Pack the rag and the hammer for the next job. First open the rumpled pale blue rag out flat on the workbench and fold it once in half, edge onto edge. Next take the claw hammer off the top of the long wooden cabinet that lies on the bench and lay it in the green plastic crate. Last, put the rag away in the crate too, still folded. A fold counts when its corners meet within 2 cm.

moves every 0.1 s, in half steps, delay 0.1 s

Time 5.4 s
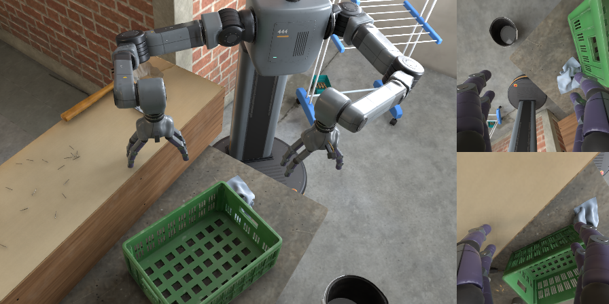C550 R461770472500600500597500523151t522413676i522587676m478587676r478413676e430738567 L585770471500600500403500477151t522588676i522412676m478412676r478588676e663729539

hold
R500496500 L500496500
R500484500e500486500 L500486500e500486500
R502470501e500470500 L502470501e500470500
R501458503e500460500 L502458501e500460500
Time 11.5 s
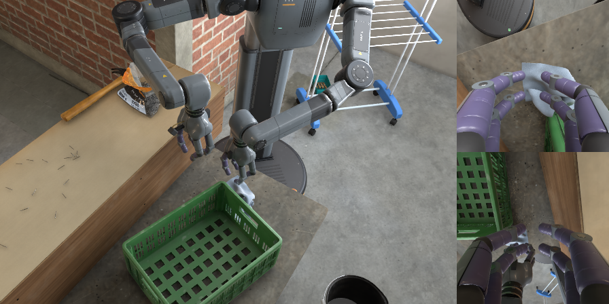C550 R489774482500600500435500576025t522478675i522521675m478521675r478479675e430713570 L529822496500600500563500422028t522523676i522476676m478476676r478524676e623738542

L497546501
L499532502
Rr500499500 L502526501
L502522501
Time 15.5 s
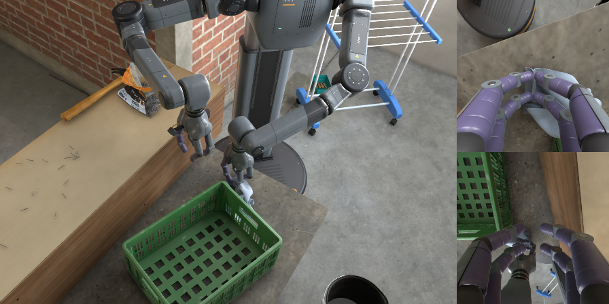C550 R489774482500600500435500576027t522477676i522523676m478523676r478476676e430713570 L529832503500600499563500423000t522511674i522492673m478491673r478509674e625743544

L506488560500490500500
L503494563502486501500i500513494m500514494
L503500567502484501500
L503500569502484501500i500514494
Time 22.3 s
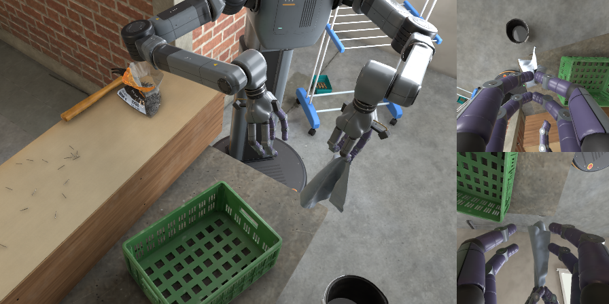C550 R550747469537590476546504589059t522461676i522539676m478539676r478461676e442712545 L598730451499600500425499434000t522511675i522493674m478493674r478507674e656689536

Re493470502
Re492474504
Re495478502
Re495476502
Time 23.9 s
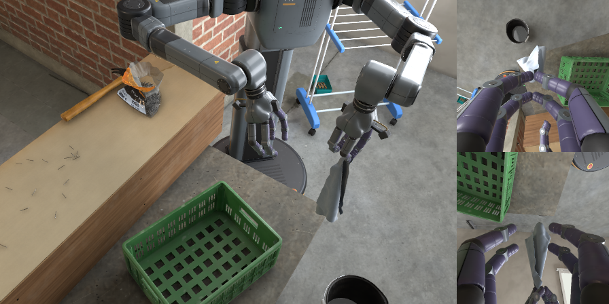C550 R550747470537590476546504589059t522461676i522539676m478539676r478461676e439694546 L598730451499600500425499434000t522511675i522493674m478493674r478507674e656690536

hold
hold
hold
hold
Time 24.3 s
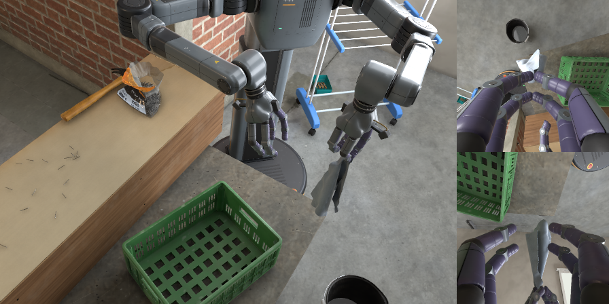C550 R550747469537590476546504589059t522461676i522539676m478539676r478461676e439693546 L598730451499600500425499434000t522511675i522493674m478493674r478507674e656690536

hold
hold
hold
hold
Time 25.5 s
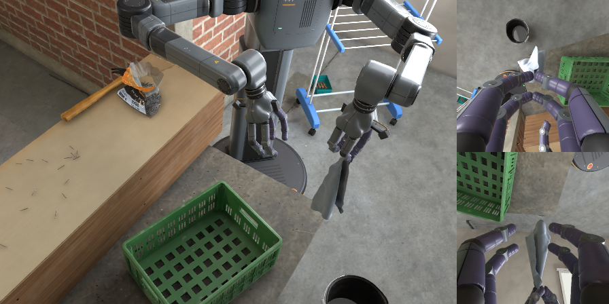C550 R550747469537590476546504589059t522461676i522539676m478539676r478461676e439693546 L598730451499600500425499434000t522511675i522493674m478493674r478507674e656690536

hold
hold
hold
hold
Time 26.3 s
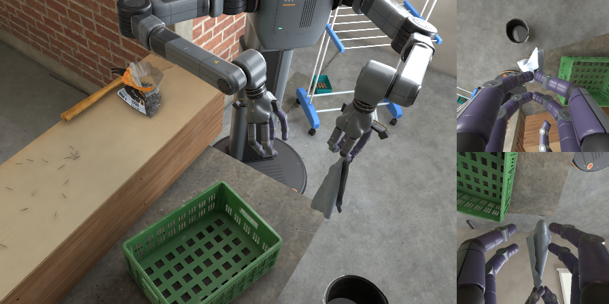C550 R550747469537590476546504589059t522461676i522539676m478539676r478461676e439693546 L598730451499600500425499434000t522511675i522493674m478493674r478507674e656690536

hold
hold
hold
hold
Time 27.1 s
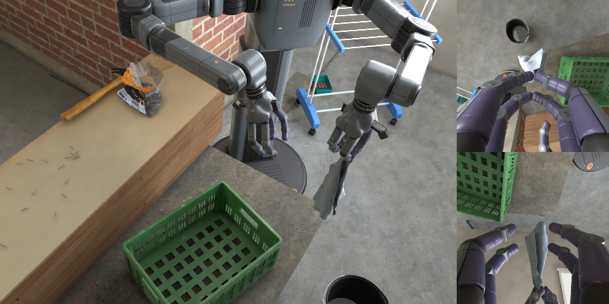C550 R550747469537590476546504589059t522461676i522539676m478539676r478461676e439693546 L598730451499600500425499434000t522511675i522493674m478493674r478507674e656690536

hold
hold
hold
hold
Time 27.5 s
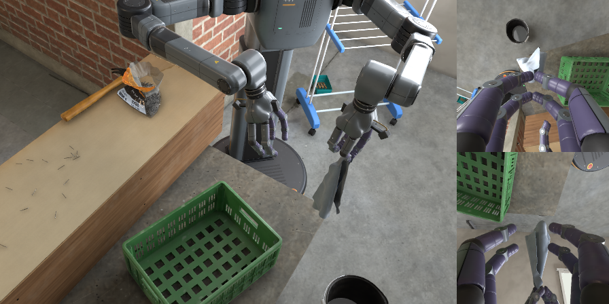C550 R550747469537590476546504589059t522461676i522539676m478539676r478461676e439693546 L598730451499600500425499434000t522511675i522493674m478493674r478507674e656690536

hold
hold
hold
hold
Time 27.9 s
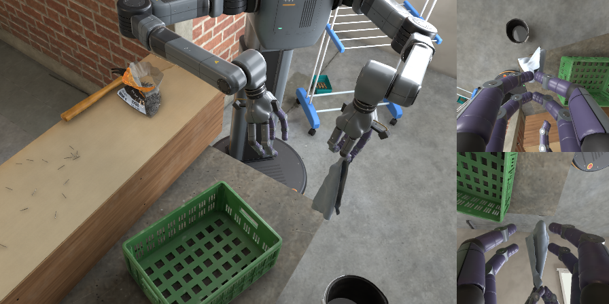C550 R550747469537590476546504589059t522461676i522539676m478539676r478461676e439693546 L598730451499600500425499434000t522511675i522493674m478493674r478507674e656690536

hold
hold
hold
hold
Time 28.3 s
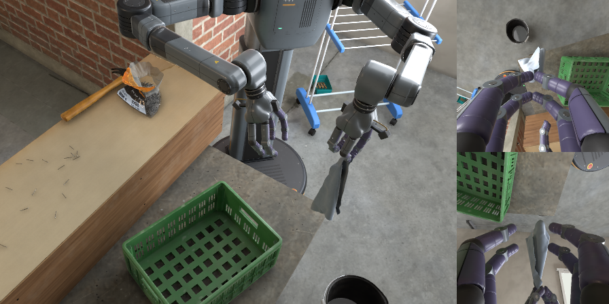C550 R550747469537590476546504589059t522461676i522539676m478539676r478461676e439693546 L598730451499600500425499434000t522511675i522493674m478493674r478507674e656690536

hold
hold
hold
hold
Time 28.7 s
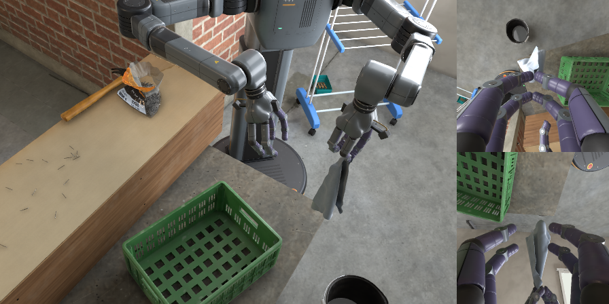C550 R550747469537590476546504589059t522461676i522539676m478539676r478461676e439693546 L598730451499600500425499434000t522511675i522492674m478493674r478507674e656690536

hold
hold
hold
hold
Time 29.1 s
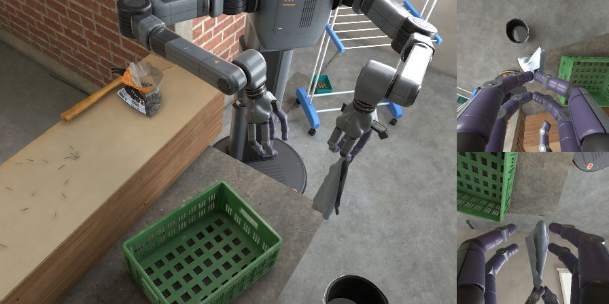C550 R550747469537590476546504589059t522461676i522539676m478539676r478461676e439693546 L598730451499600500425499434000t522511675i522492674m478493674r478507674e656690536

hold
hold
hold
hold
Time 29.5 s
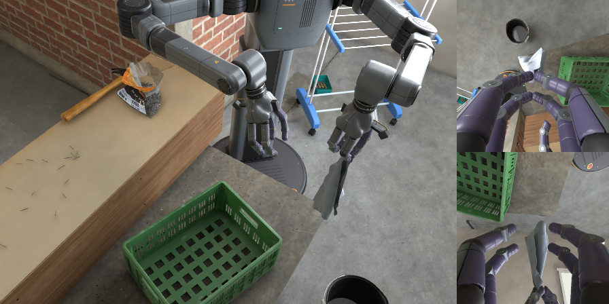C550 R550747469537590476546504589059t522461676i522539676m478539676r478461676e439693546 L598730451499600500425499434000t522511675i522492674m478493674r478507674e656690536

hold
hold
hold
hold
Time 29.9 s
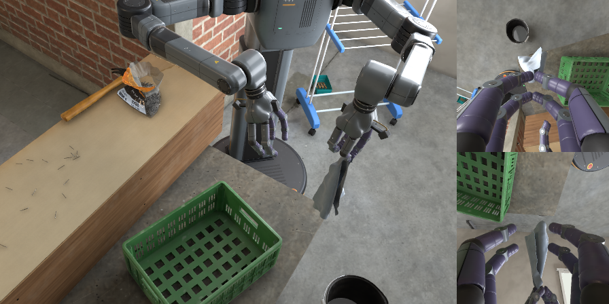C550 R550747469537590476546504589059t522461676i522539676m478539676r478461676e439693546 L598730451499600500425499434000t522511675i522492674m478493674r478507674e656690536

hold
hold
hold
R520530499496512494500t500502500i500498500m500498500r500502500
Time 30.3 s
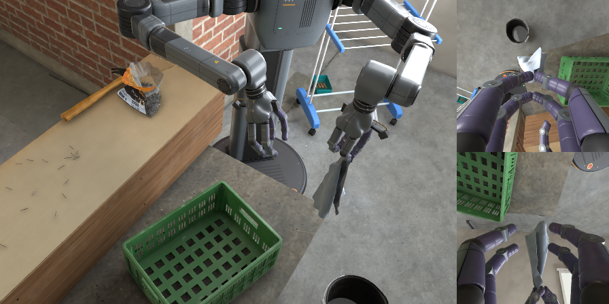C550 R550747469537590476546504589059t522461676i522539676m478539676r478461676e439693546 L598730451499600500425499434000t522511675i522492674m478493674r478507674e656690536

R539560497491524488500t500504499i500494499m500494499r500506499
R550572497490528486500t500515497i500479495m500479495r500521495
R552568497488530485500t500504500i500495500m500495500r500505500e516502480
R552568497488530485500e518502473
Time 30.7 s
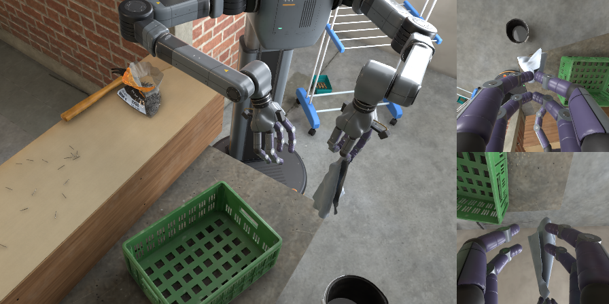C550 R559761468539584463563505577036t522471674i522526674m478526674r478474674e441695543 L598730451499600500425499434000t522511675i522492674m478493674r478507674e656690536

R551566495488528485500t500504500i500495500m500495500r500505500
R550570497488528485500t500502501i500499501m500499501r500501501
R550568497488528485500t500504500i500493499m500493499r500507499
R550568497488528485500t500513496i500480494m500480494r500520494
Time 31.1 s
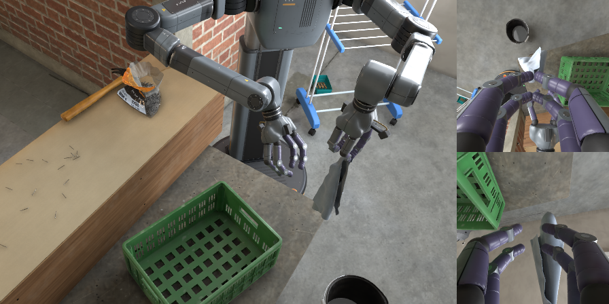C550 R570776466538576448578503562035t522472676i522526675m478526675r478474675e448698534 L598730451499600500425499434000t522511675i522492674m478493674r478507674e656689536

R548562496488528485500t500503499i500497499m500497499r500503499
R532536499493518491500t500511497i500487496m500487496r500514496
Rt500495503i500511504m500511504r500489504
hold
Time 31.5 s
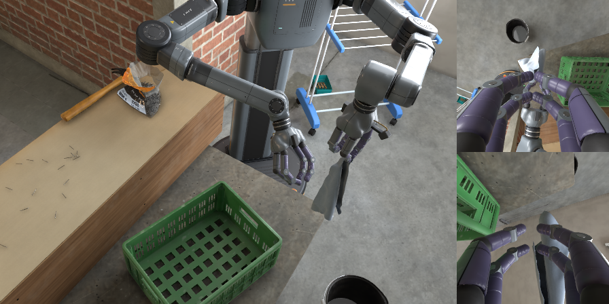C550 R577784465536571440586500551014t522481673i522515672m478515672r478486673e455703528 L598730451499600500425499434000t522511675i522492674m478493674r478507674e656689536

R499500502498500499500
hold
hold
hold
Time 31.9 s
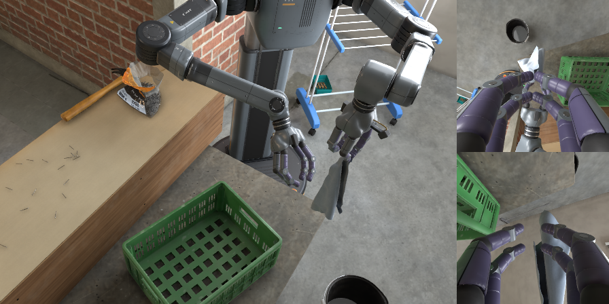C550 R577784465536571439586500551031t522475676i522525676m478525676r478475676e455704528 L598730451499600500425499434000t522511675i522492674m478493674r478507674e656689536

hold
hold
hold
hold
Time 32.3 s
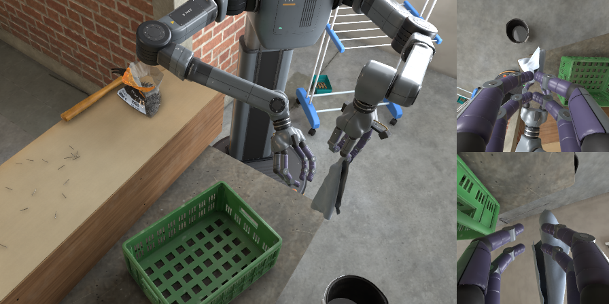C550 R577784465536571439586500551031t522475676i522525676m478525676r478475676e455704528 L598730451499600500425499434000t522511675i522492674m478493674r478507674e656689536

hold
hold
hold
hold
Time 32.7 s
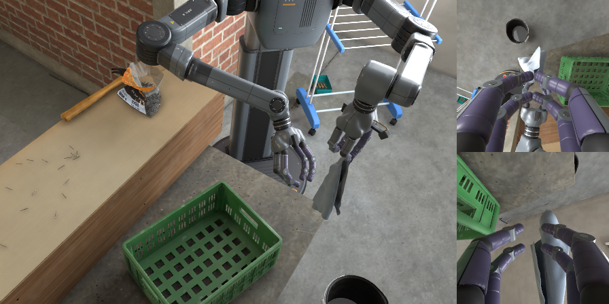C550 R577784465536571439586501551031t522475676i522525676m478525676r478475676e455704528 L598730451499600500425499434000t522511675i522492674m478493674r478507674e656689536

hold
hold
hold
hold
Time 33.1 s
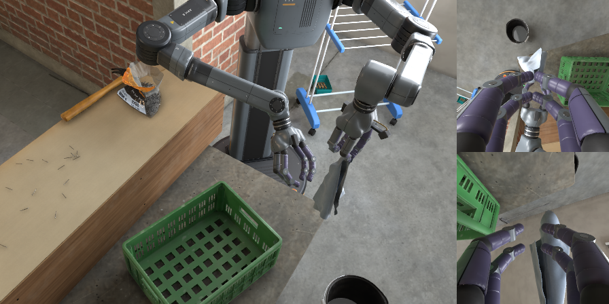C550 R577784465536571439586501551031t522475676i522525676m478525676r478475676e455704528 L598730451499600500425499434000t522511675i522492674m478493674r478507674e656689536

hold
hold
hold
hold
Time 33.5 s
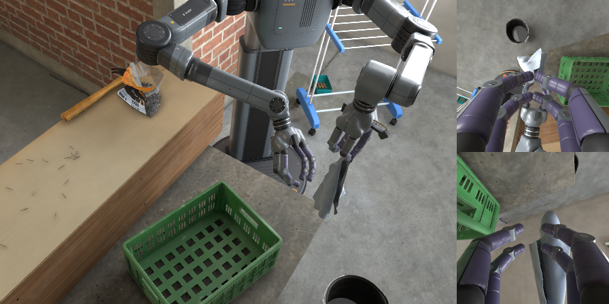C550 R577784465536571439586500551031t522475676i522525676m478525676r478475676e455704528 L598730451499600500425499434000t522511675i522492674m478493674r478507674e656689536

hold
R509502486
R518506473e522498480
R522508468
R523506466
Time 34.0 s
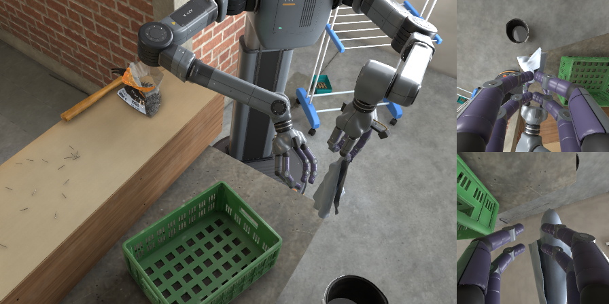C550 R579785461536571439586500551031t522475676i522525676m478525676r478475676e458704525 L598730451499600500425499434000t522511675i522492674m478493674r478507674e656690536

R522506468
R520506469
R520506469
R520506469e525500484
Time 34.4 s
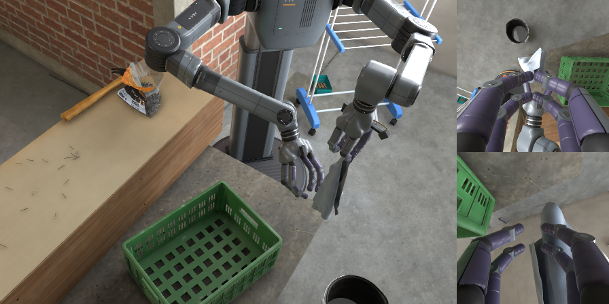C550 R584786454536571439586501551031t522475676i522525676m478525676r478475676e464705521 L598730451499600500425499434000t522511675i522492674m478493674r478507674e656690536

R513504481
hold
hold
hold
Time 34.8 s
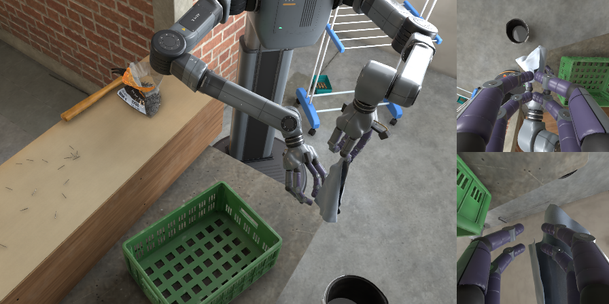C550 R586787450536571439586501551031t522475676i522525676m478525676r478475676e466705519 L598730451499600500425499434000t522511675i522492674m478493674r478507674e656689536

hold
hold
hold
hold
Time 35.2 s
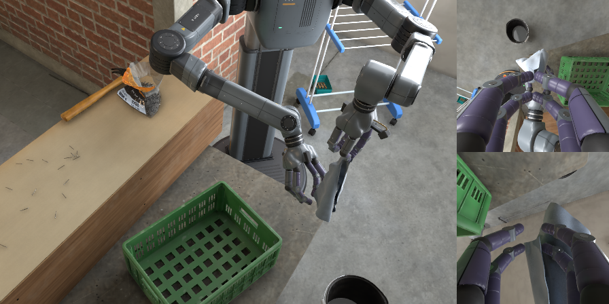C550 R586787450536571439586500551031t522475676i522525676m478525676r478475676e466705520 L598730451499600500425499434000t522511675i522493674m478493674r478507674e656689536

hold
hold
hold
hold
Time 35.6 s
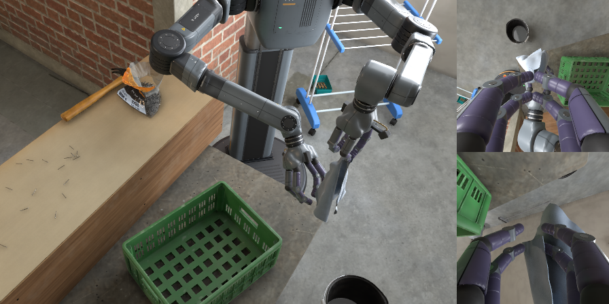C550 R586787451536571439586500551031t522475676i522525676m478525676r478475676e466705520 L598730451499600500425499434000t522511675i522492674m478493674r478507674e656689536

Rt500504500i500497500m500497500r500503500
Rt500505500i500495500m500495500r500505500
Rt500505500i500495500m500495500r500505500
Rt500504500i500495500m500495500r500505500
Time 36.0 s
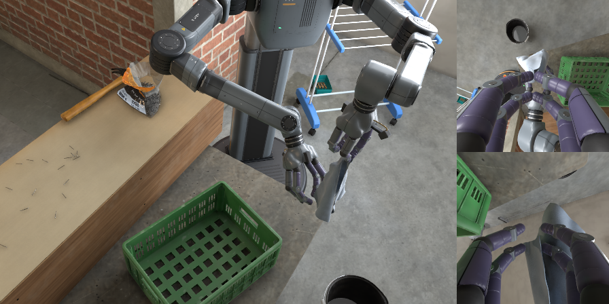C550 R586787450536571439586501551024t522479676i522522676m478522676r478478676e466705520 L598730451499600500425499434000t522511675i522492674m478493674r478507674e656689536

Rt500503499i500497499m500497499r500503499
Rt500507498i500491497m500491497r500509497
Rt500501500i500498500m500498500r500502500
Rt500503499i500495499m500495499r500506499
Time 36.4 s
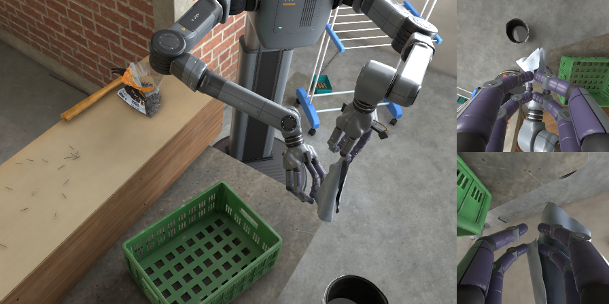C550 R586787450536571439586501551011t522485675i522515674m478515674r478484674e466705520 L598730451499600500425499434000t522511675i522492674m478493674r478507674e656689536

Rt500502501i500499502m500499502r500501502
Rt500503501i500497501m500497501r500503501
Rt500503501i500497501m500497501r500503501
Rt500504500i500495500m500495500r500505500
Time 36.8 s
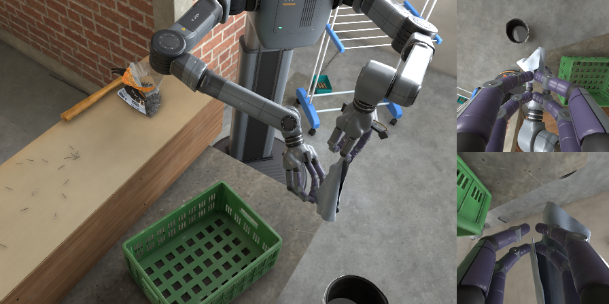C550 R586787450536571439586501551007t522487676i522513676m478513676r478487676e466705520 L598730451499600500425499434000t522511675i522492674m478493674r478507674e656689536

Rt500505500i500495500m500495500r500505500
Rt500505500i500495500m500495500r500505500
Rt500505500i500495500m500495500r500505500
Rt500505500i500494500m500494500r500507500
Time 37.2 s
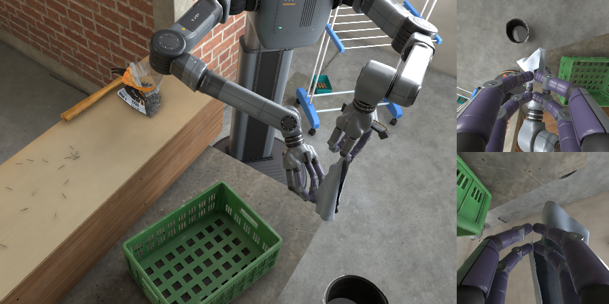C550 R586787450536571439586501551000t522492676i522509677m478510677r478490677e466705520 L598730451499600500425499434000t522511675i522492674m478493674r478507674e656689536

Rt500506500i500493499m500492499r500508499
Rt500505498i500493497m500492496r500508496
Rt500511495i500484493m500483492r500517492
Rt500516492i500477489m500476488r500524488
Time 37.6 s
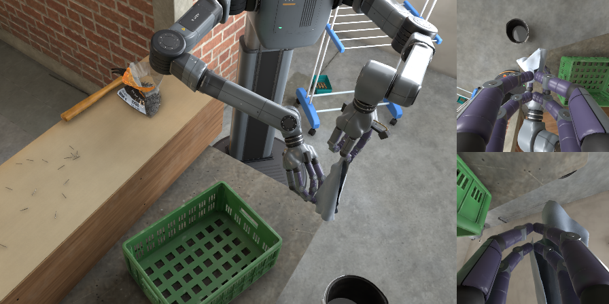C550 R586787450536571439586501551000t522494677i522508678m478510678r478491678e466705520 L598730451499600500425499434000t522511675i522492674m478493674r478507674e656689536

Rt500516492i500476488m500475488r500525488
Rt500516492
Rm500475488
hold
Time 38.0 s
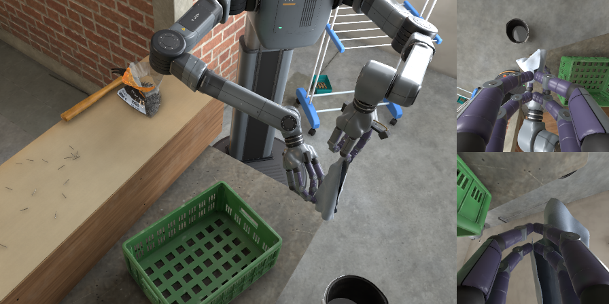C550 R586787450536571439586500551000t522495677i522508677m478509678r478491678e466705520 L598730451499600500425499434000t522511675i522492674m478493674r478507674e656689536

hold
hold
hold
hold
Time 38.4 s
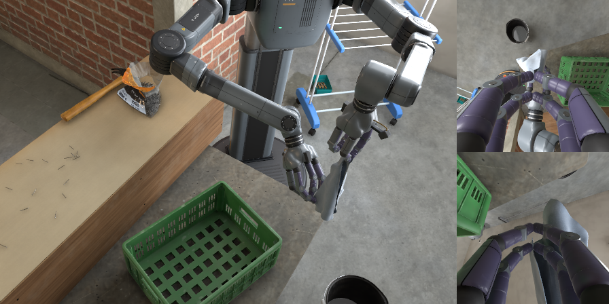C550 R586787450536571439586500551000t522495677i522508677m478509678r478491678e466705520 L598730451499600500425499434000t522511675i522492674m478493674r478507674e656689536

hold
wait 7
R476498506507496505500 L493514495500498500500
R453496513513492511500 L485530488500496500500
R442496513516490514500 L482538485500494500500
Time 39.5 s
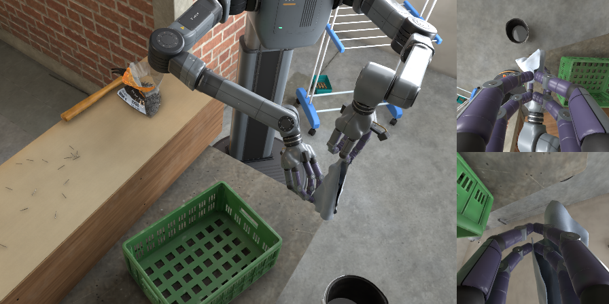C550 R583787452535574442585501553000t522495677i522508677m478509678r478491678e465704520 L597732450499600500426499433000t522511675i522492674m478493674r478507674e656690536

R442496513516488514500 L480538484500494500500
R444494514516488514500 L481538487500494500500
R446492514515488516500 L483538488498494499500
R445486516517488517500e476482519 L484538486498494499500
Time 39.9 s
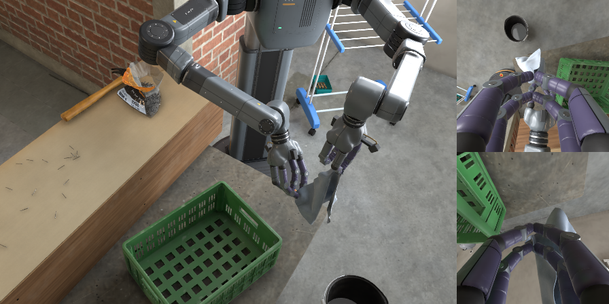C550 R569786456530584455579504561000t522495677i522508677m478509678r478491678e456700527 L592742447500600500429500429000t522511675i522492674m478493674r478507674e650693534

R443484518518490515500e476480519 L483536488500494500500
R441478515518490515500 L481536487500494500500
R443474518517488517500 L480536484500494500500
R443468516517488517500 L480534484498494499500
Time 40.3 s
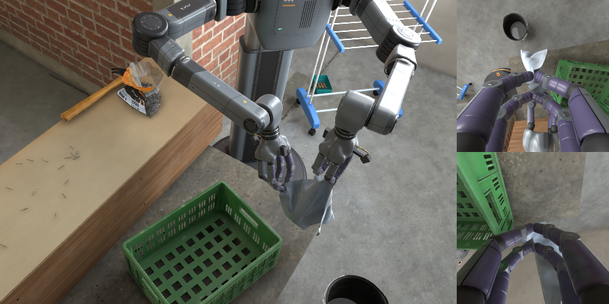C550 R556782460523592469573504568000t522495677i522508677m478509678r478491678e451697531 L588750443500600501433500426000t522511675i522492674m478493674r478507674e643697533

R445470516517488517500 L481538487498494499500
R451470512517488517500 L481538487497494501500
R456472510517488517500 L480536484499494502500
R460472505516490514500 L480536484500494500500
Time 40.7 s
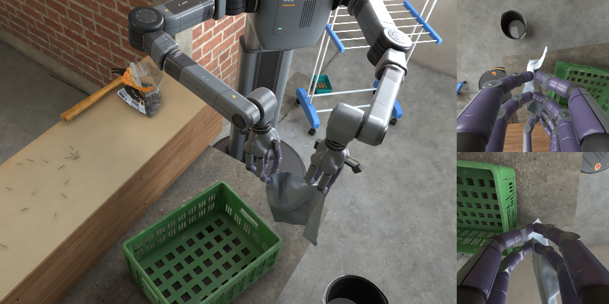C550 R546776464516597481567504574000t522495677i522508677m478509678r478491678e449695534 L585757441499600500436500423000t522511675i522492674m478493674r478507674e639699532

R463472504514490514500 L478538486498492499500
R468470501514492514500 L478540486498492499500
R472470501514492514500 L478540486500494500500
R474470497514490514500 L478540486498494499500
